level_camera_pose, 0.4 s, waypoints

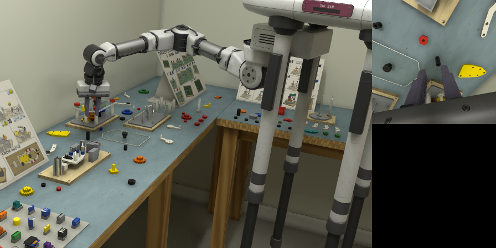R -305 536 1544, -6 99 13, -92 -1 -39, 26. Base. Camera 661, 3 34 94, 100 -9 0
R424634636494599513408499461026 B500500500

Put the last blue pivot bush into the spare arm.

R427641664481598510450500413026
